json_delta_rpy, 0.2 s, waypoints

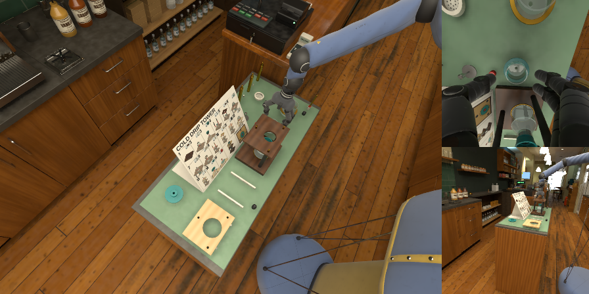R 679 -419 961, 0 0 -100, -100 0 0, 76, tips 0 -51 177, 15 48 178, -15 48 178. Base. Camera 583 354 1910, 21 -43 -88, -83 -56 8

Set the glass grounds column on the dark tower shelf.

{"arm": {"position": {"x": -0.2, "y": 0.6, "z": -12.5}, "thumb": {"thumb_x": 0.0, "thumb_y": 1.2, "thumb_z": 0.2}, "index": {"index_x": 0.0, "index_y": 0.6, "index_z": 0.0}, "middle": {"middle_x": 0.0, "middle_y": 0.6, "middle_z": 0.0}}}
